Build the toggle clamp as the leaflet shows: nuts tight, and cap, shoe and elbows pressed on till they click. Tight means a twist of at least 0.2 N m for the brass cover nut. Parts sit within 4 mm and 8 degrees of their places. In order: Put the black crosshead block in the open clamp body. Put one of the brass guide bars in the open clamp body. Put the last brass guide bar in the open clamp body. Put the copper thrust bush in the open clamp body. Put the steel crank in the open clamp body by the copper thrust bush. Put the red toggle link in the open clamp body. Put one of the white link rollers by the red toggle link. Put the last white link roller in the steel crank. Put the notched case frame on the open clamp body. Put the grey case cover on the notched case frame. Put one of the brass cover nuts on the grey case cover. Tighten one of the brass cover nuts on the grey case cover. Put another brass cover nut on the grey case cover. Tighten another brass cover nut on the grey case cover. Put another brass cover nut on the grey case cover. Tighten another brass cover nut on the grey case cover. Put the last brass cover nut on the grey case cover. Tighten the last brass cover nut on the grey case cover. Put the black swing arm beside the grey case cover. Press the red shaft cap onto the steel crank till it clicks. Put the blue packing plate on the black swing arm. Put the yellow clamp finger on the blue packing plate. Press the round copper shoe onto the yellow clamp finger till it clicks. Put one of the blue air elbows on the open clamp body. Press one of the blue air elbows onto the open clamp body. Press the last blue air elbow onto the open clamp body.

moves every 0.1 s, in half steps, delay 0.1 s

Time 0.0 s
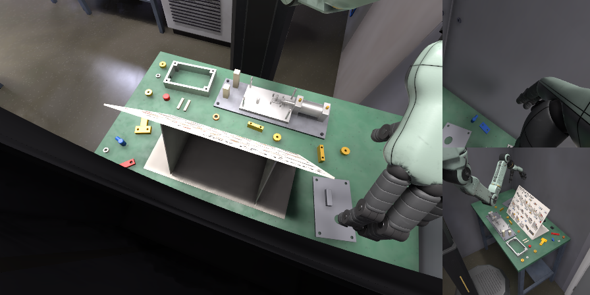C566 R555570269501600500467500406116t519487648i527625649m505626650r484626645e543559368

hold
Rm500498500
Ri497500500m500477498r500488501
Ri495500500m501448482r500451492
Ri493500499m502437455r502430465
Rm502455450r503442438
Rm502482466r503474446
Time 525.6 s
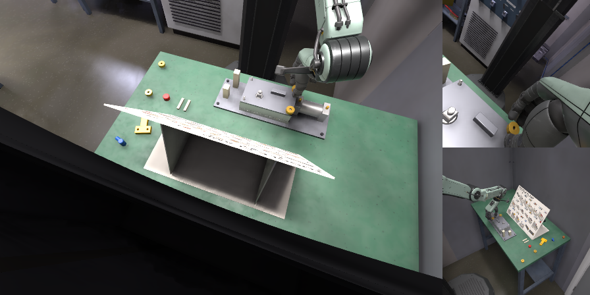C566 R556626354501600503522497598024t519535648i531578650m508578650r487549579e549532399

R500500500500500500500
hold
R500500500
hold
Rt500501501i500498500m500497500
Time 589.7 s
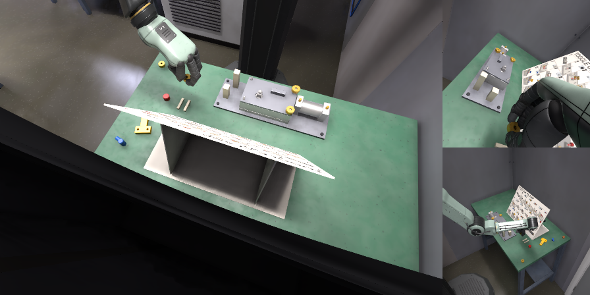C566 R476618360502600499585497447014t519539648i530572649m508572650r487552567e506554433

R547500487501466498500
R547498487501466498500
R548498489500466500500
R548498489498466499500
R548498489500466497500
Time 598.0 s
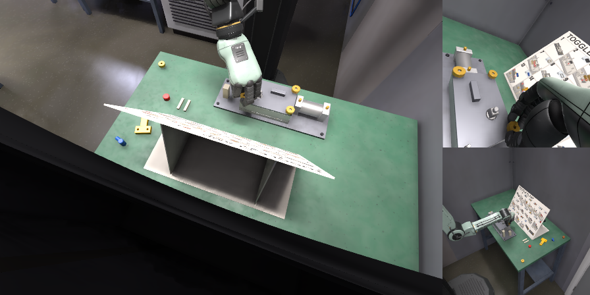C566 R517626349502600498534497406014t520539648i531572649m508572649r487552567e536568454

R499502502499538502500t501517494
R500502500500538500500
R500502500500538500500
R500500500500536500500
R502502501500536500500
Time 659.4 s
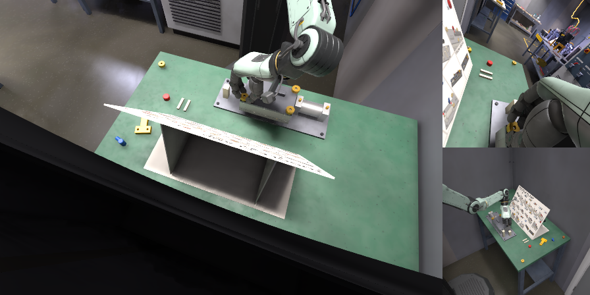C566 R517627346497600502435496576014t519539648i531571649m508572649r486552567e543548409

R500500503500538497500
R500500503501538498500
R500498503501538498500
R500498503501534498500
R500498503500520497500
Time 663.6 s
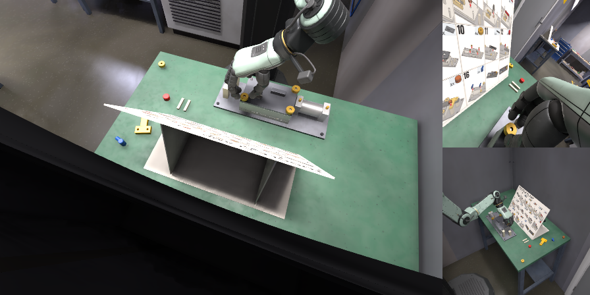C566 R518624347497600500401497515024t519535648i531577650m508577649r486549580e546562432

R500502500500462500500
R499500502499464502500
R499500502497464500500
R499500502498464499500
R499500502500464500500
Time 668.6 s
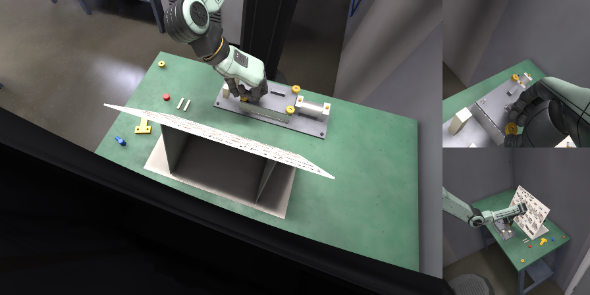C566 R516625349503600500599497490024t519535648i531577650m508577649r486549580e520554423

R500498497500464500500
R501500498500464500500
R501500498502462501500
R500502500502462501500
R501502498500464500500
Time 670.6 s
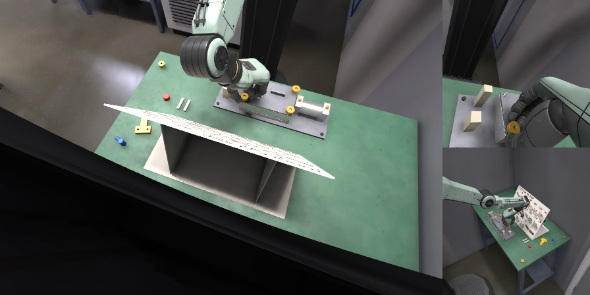C566 R516627348502600503582496557019t519537648i531574650m509575650r486549580e518532397

Ri499495500
Rt500505499i499498499m499496498r500500499
Rt501515496i498495497m500492497r500500497
Rt502522493i498491496m500489495r500500496
Rt501516496i499492498m500491497r500500496
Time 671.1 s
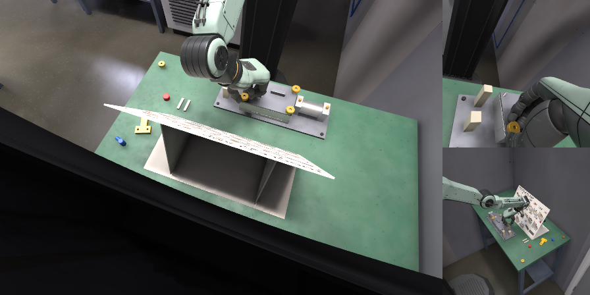C566 R516627348502600503582497557016t520538648i531572650m508574650r486549579e518532397

Rt501513497i499493498m499492497r500500497
Rr500500497
Rt501513496r500501497
hold
R500500500500502500500r500501497
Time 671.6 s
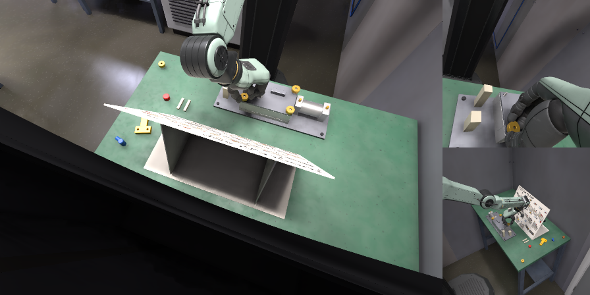C566 R516627348502600503582497557015t520539648i531572650m507573650r486549572e518532397

R500500500500514500500
R500500500500530500500r500501497
R500500500500536500500
R500500500500536500500
R500500500500538500500t501513496r500501498
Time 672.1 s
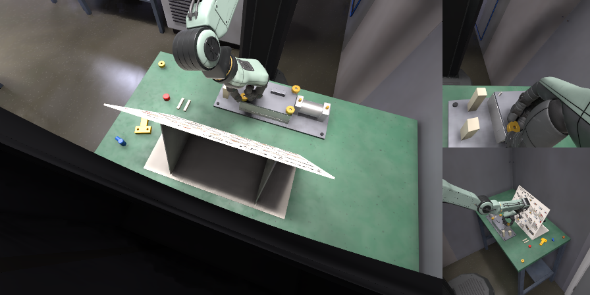C566 R516627348503600502593497537015t519539648i531572650m507573650r486551569e518539404

R500500500498538499500
R500500500497538500500t502514496i498492498m500492497r500501499
R500500500499536502500t502515495i498492497
R500500500500536500500
R500500500498538499500t502516495m500491496
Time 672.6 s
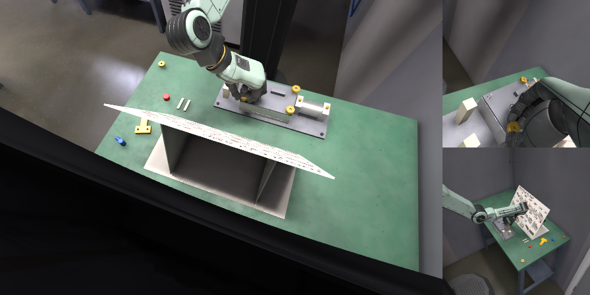C566 R516627348503600501600497505014t519539648i531572650m507573650r486552567e519550417

R500500500498538499500
R500500500500536500500i498491497
R500500500500536500500t502517495
R500500500500536500500m500491496
R500500500500538500500t503518494
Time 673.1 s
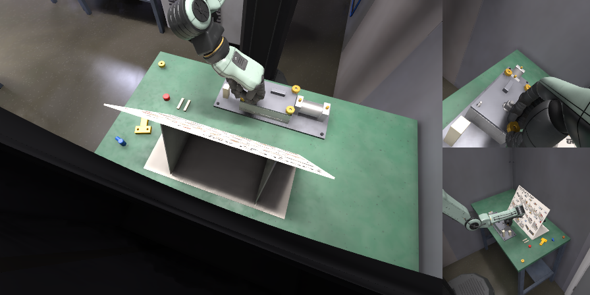C566 R516627349503600500595497470014t519539648i531572649m507572649r486552567e522558429

R500500500499538502500
R500498500499536502500t503519494i498490497m500490496
R500500500498536499500
R500500500498536499500
R500500500499536502500t502520493
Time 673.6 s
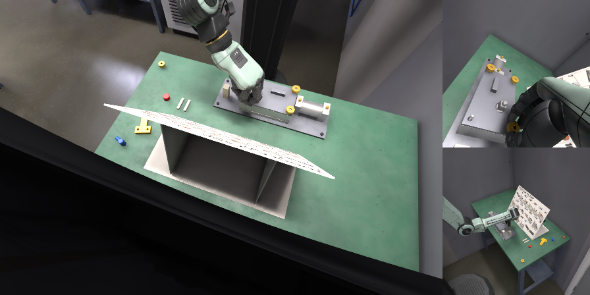C566 R517627349503600499576496435014t519539648i531572650m508572649r486552567e527563440

R500500500499538502500
R500500500500538500500
R500500500500536500500
R500500500499536502500
R500500500499536502500
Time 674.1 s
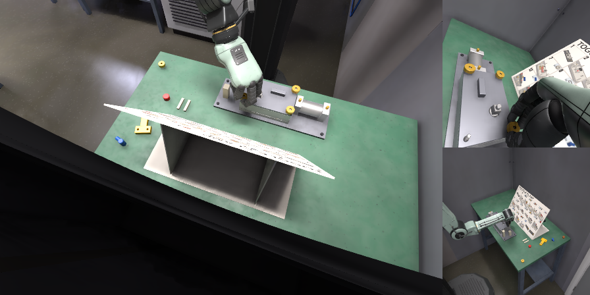C566 R517627349503600498551497414014t519539648i531572650m508572650r486552567e533567450

R500500500500538500500
R500500500500538500500
R500500500500536500500
R500500500499536502500
R500500500499538502500
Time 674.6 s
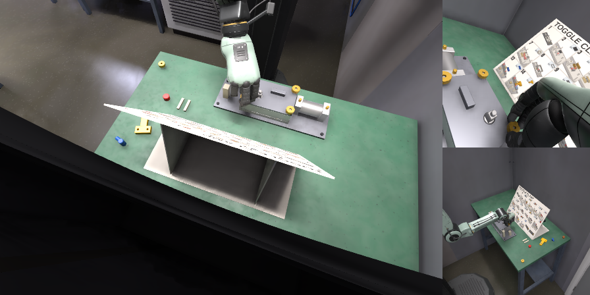C566 R518627349502600497514497401014t519539648i531572650m508572650r486552567e538569458

R500500500500538500500
R500500500500536500500
R500500500500536500500
R500500500500536500500
R500500500502536501500
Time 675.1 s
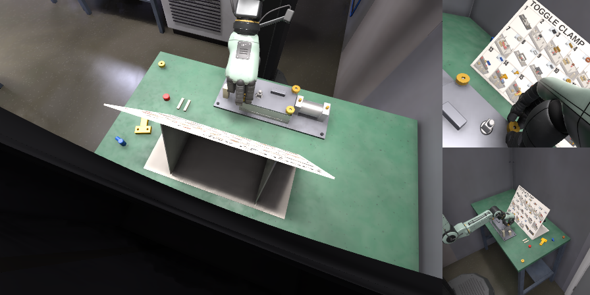C566 R518627349501600496478497402014t519539648i531572650m508572650r486552567e541570463

R500500500502538501500
R500500500500538500500
R500500500500536500500t504519493
R500500500500536500500
R500500500500538500500
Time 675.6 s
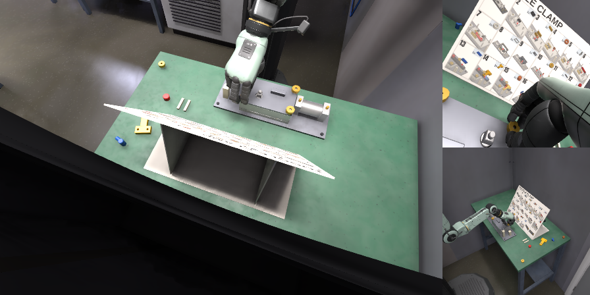C566 R518627348499600497445497416014t519539648i531572650m508572649r486552567e543570463

R501500498502538501500
R501500498502538501500
R501500498500536500500
R501500498500536500500
R501498498501538498500
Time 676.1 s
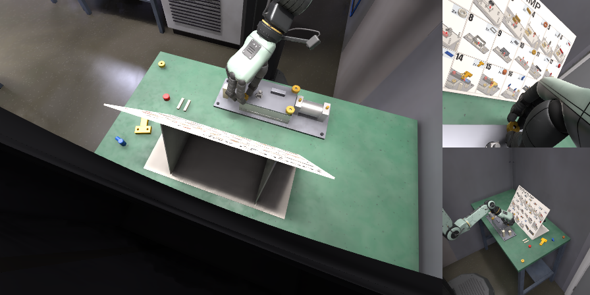C566 R519627348498600497419496441014t520539647i531572650m508572649r486552567e543569458

R501498498501536498500
R501498498502536501500
R501498498502536501500
R500500500501538498500
R500500500501538498500
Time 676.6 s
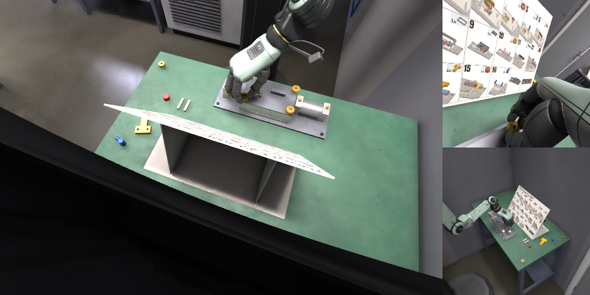C566 R519627348497600498404496474014t520539647i531572650m508572649r486552567e545567448

R500498500501536498500
R498498499501536498500
R500500497502538501500
R501498498502538501500
R501498498501536498500
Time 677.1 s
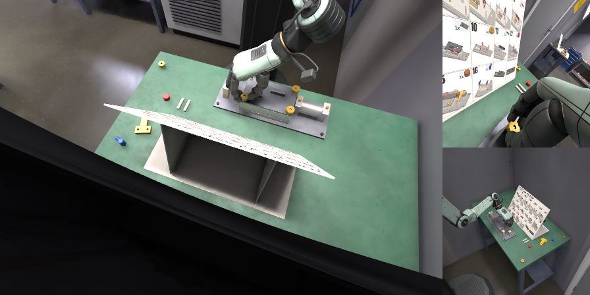C566 R518627347496600499401496510014t520539647i531572650m508572649r486552567e546563436

R498498499501536498500
R500498500500536500500
R500500500500536500500
R498500499501538498500t502519494i498489496
R498498499501536498500
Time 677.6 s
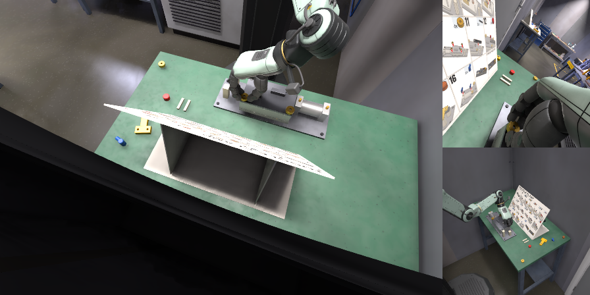C566 R518627347496600500410496544014t520539647i531572650m508572649r486552567e546558424

R500498500501522498500
hold
hold
R500498500500500500500
hold
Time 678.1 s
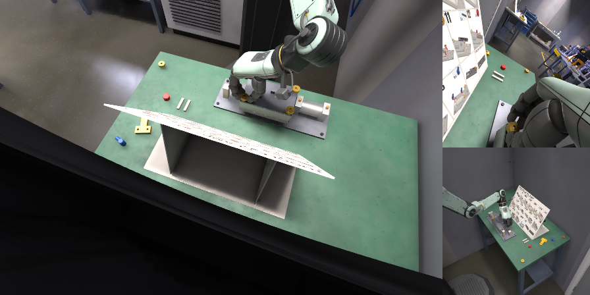C566 R518627347497600501417497556014t519539648i531571650m508572649r486552567e545554417

R500498500500508500500
R500498500500522500500
R500498500500534500500
R500500500500538500500
R500500500500536500500
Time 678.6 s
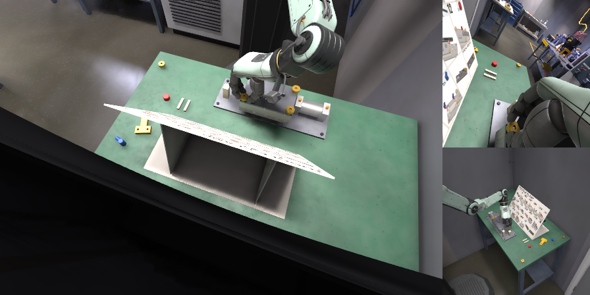C566 R518627347497600502430497571014t519539648i531571650m508572649r486552567e544551412

R500498500500536500500
R500498500501538498500
R500500500501538498500
R500498500498536499500
R500498500498536499500
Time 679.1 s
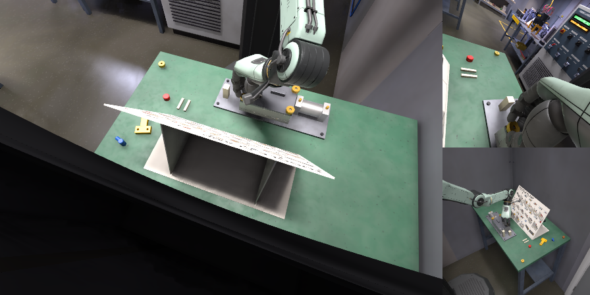C566 R517627346498600503459496591013t519539648i531571650m508572649r486552567e540540400

R500498500501530498500
hold
R500498500500504500500
hold
hold
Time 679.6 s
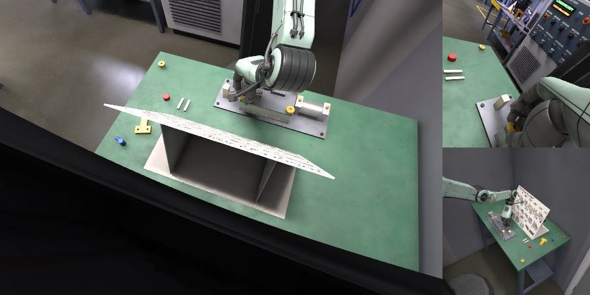C566 R517627347498600503476497597013t519539648i531571650m508571649r486552567e537533394

hold
Rt503516495i498492497m500492496
Rt501506499i499497499m500497499
Rt500499500i500501500m500501500
hold
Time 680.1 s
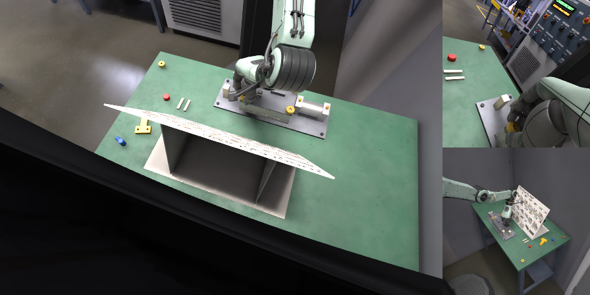C566 R517627347498600503475497597015t519538648i531572650m508572650r486552567e537533394

hold
R500500500t500500499i500501500m500501500
Rt500498500i500502500m500503500
Ri500502500
Rt500498500
Rt500499500i500502500m500502500r500499502
Rr500497507
Rt501500501i499502500r500497508
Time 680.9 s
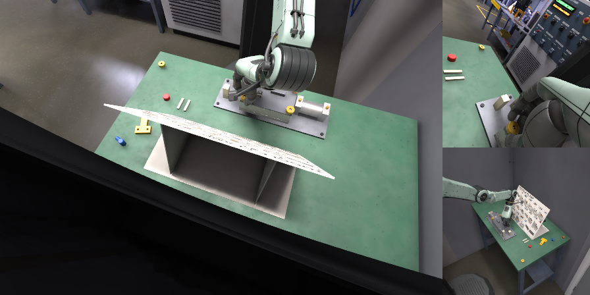C566 R517627347498600503475497597023t519535648i531576650m508576650r486552568e537533394

Rr500498508
R500500500500498500500r500500505
R500498500500484500500r500500504
R500494500500470500500
R502492501500464500500
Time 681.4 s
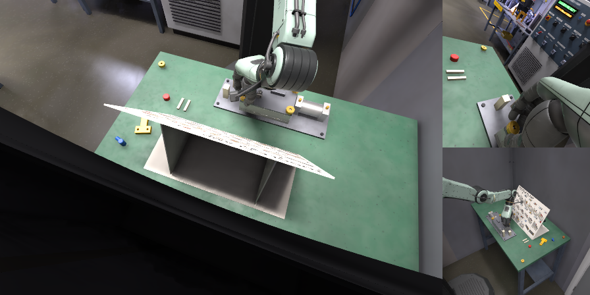C566 R517627346498600503473497596024t519535649i531578650m508577650r486549578e538535396

R502492501500462500500
R502496501500462500500
R500500500499464502500
R500502500499464502500
R500500500500462500500
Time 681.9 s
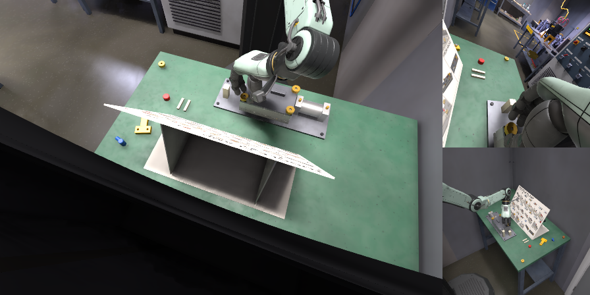C566 R518625346498600502439497579024t519535649i530578650m508577650r486548580e543547408

R499500502500462500500
R500500503499464502500
R502500501499464502500
R500500500499462502500
R500502500500462500500
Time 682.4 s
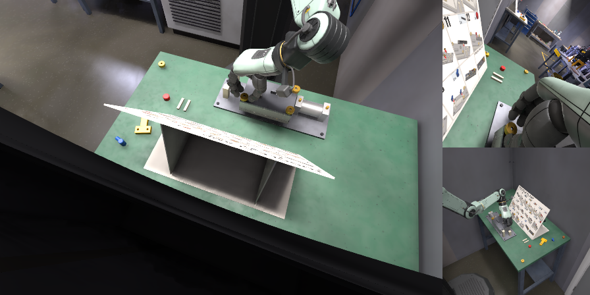C566 R518625347497600501415497553024t519535649i530578650m508577650r486548580e545555419

R502502501500464500500
R500500503499464502500
R499500502499464502500
R500500500500464500500
R502500501500464500500
